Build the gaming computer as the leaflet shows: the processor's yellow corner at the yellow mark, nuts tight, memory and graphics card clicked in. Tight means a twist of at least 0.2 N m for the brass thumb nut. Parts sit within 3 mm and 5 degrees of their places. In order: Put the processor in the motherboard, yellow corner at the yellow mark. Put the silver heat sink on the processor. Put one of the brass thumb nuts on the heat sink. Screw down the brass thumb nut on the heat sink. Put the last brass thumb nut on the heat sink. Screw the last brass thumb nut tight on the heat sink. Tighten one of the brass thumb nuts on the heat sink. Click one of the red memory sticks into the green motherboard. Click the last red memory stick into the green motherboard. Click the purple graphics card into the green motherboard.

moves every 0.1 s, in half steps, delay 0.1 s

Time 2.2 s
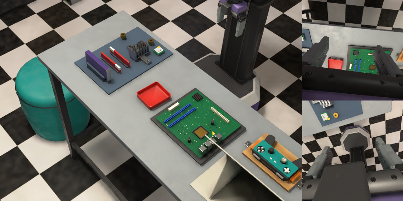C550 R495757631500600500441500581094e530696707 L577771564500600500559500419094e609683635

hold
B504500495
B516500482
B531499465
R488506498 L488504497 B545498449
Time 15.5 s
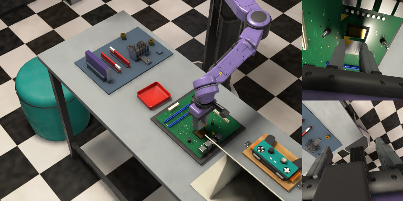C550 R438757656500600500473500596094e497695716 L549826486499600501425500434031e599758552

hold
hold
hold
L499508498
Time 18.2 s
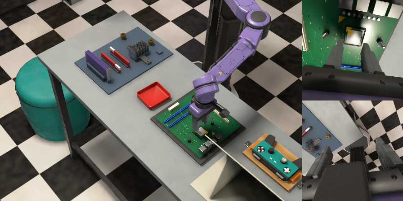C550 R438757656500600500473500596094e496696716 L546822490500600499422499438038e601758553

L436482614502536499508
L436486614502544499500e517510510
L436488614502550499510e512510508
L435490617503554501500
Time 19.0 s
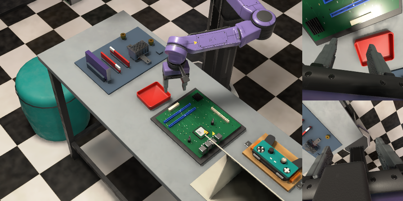C550 R438757656500600500473500596094e497695716 L524818529500600499401500489063e605759555

L435494617502560499500
L435494617503560501500
L435494617503560501500
L435496617501558502500
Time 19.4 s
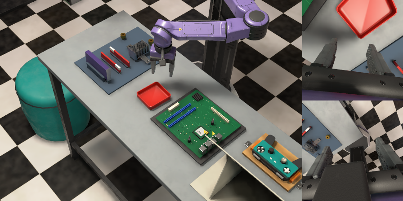C550 R438757656500600500473500596094e497695716 L512816550500600499404500527063e597757552

L437496616500556500500
L435498617500552500500
L435498617502548499500
L437502616503544501500
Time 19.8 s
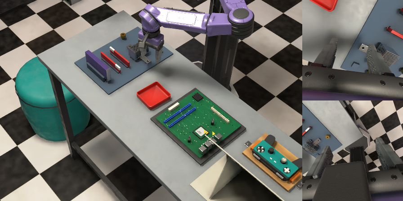C550 R438757656500600500473500596094e497695716 L499816573500600499420501561063e578750547

L439502611503538501500
L449508594501528502500
L460510569501516502500
L478510540
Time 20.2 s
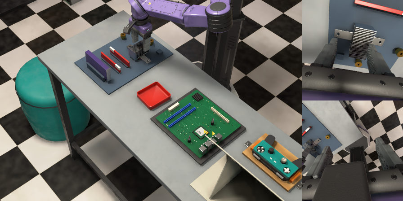C550 R438757656500600500473500596094e497695716 L490817591500600499434501575063e559744548

hold
hold
hold
hold
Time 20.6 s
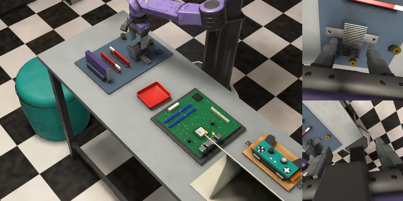C550 R438757656500600500473500596094e497695716 L488818593499600500434500575063e557744548

L499524498e497514499
L499546498e490520502
L499554498e491520499
L500542500500500500500
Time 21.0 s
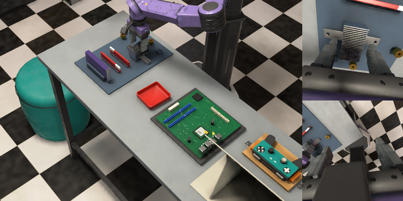C550 R438757656500600500473500596094e496695716 L488823593500600500434500575063e557745548

L500522500
hold
hold
L501498502500500500460
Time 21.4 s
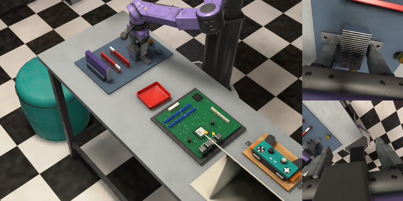C550 R438757656500600500473500596094e496695716 L488827593500600500434500575063e555747548

L500498500500500500460
L500500500500500500460
L500500500500500500490
L500498500500500500490
L500488500500500500490
L500474500
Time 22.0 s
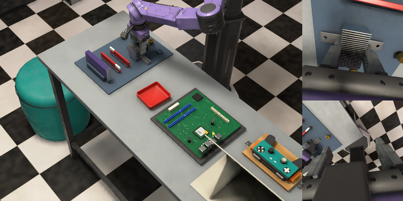C550 R438757656500600500473500596094e496695716 L488827593500600500434500575046e555747548

L500454500
L501444502
L501456502
L501476502
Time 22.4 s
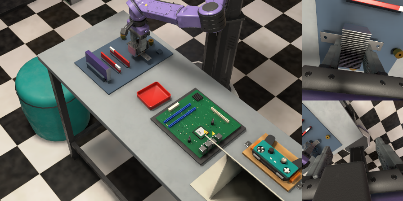C550 R438757656500600500473500596094e496695716 L488821592500600500434500575046e557745548

hold
hold
hold
L513486479500498500500
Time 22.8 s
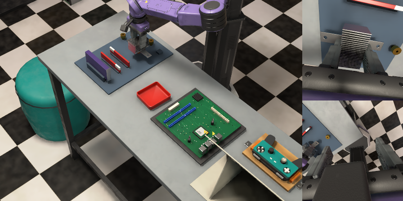C550 R438757656500600500473500596094e496695716 L488818592500600500434500575046e557744548

L528474453500494500500
L544470420500482500500
L556476402500470500500
L562482391500460500500
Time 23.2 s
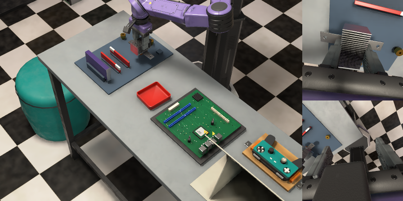C550 R438757656500600500473500596094e496695716 L492815585499600500431500572046e566745547

L564486390499456498500
L560490396499456498500
L558492401499456498500
L555494405500454500500
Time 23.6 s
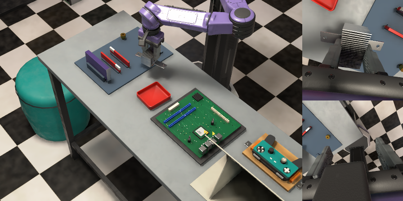C550 R438757656500600500473500596094e496695716 L503812566499600500415499552046e585752548

L554494407500454500500
L551494411499454498500
L549496412499454498500
L550496413499454498500
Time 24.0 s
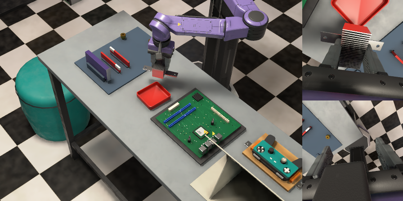C550 R438757656500600500473500596094e496695716 L513811549499600500404499526046e597757552

L550498413500454500500
L550498413500454500500
L550498413498454501500
L550498413497454499500
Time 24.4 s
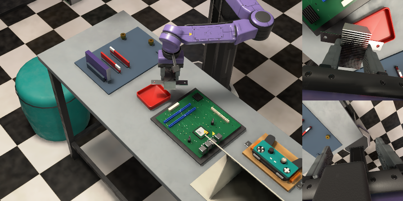C550 R438757656500600500473500596094e496695716 L523811531499600501400500494046e604760555

L551498411499456498500
L552498408500456500500
L555500405500454500500
L557500400498454501500
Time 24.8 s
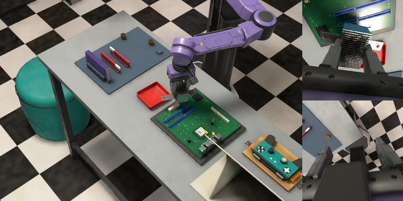C550 R438757656500600500473500596094e496695716 L532812514500600501406500466046e606760556

L559502394497456499500
L560504392497458499500
L561506393497462499500
L551508411498474501500
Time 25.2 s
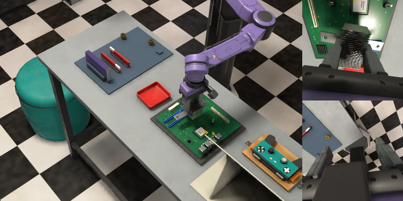C550 R438757656500600500473500596094e496695716 L542813497500600501417500444046e603759554

L537510434498486501500
L521508463
hold
hold
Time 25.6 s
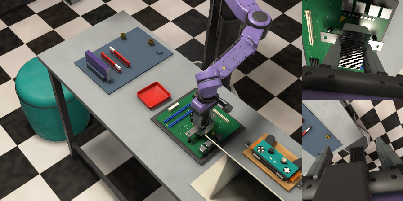C550 R438757656500600500473500596094e496695716 L550815483499600500425500434046e599757552

hold
hold
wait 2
L501502502
L501506502
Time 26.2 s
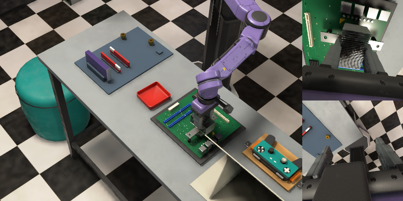C550 R438757656500600500473500596094e496695716 L550815483500600500425500434046e599757552

L502510504
L501512502
L501514502
L500516500
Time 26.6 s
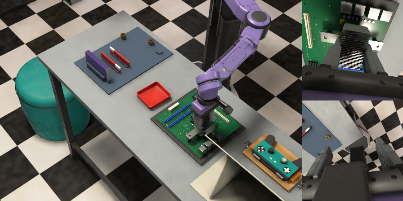C550 R438757656500600500473500596094e496695716 L550817484499600500425500434046e599758552

L499514503
L498512501
L501510502
L500506500
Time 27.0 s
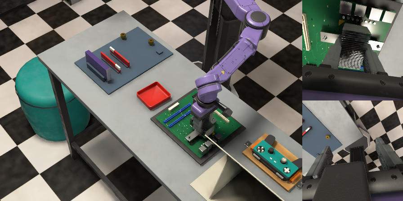C550 R438757656500600500473500596094e496695716 L550820484500600500425500434046e599758552

L501502502
hold
hold
L500502500500500500515
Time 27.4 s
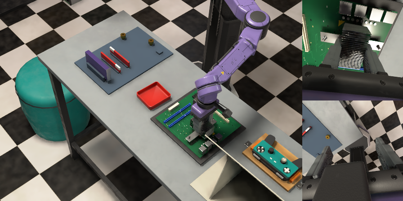C550 R438757656500600500473500596094e496695716 L550821484500600500425499434046e599758552

L500502500500500500512
hold
hold
hold
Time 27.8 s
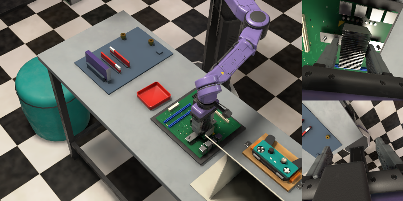C550 R438757656500600500473500596094e496695716 L550822484500600500425500434058e598758552

hold
L501470502
L500440504
L494418516
L487420536502498499500
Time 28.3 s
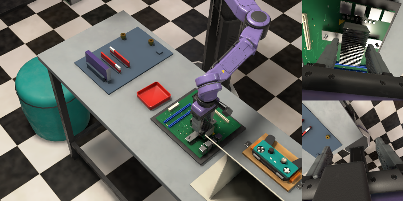C550 R438757656500600500473500596094e496695716 L550817484500600500425499434058e599758552

L474446567502486499500
L464476598502474499500
L458502616502462499500
L454510622502454499494
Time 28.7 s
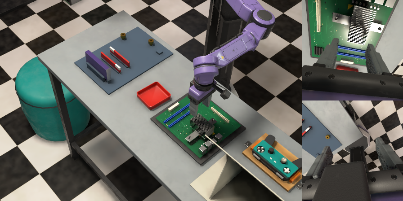C550 R438757656500600500473500596094e496695716 L546806494499600499430499429058e604759555

L454512622502448499500
L454514622502444499494e523502514
L454514622503440501500
L454516622503436501494
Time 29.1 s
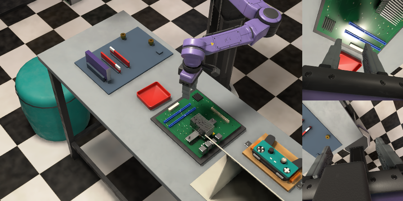C550 R438757656500600500473500596094e496695716 L538808515500600499454499411046e610759558

L454516622503434501500
L456516621504432500496
L454516622504432500500
L454518622503430501500
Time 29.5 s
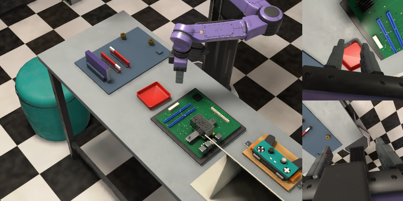C550 R438757656500600500473500596094e496695716 L530811537500600499493499400036e611757558

L455520624502430499500
L455520624502432499500
L454518622503434501500
L456520621503434501500
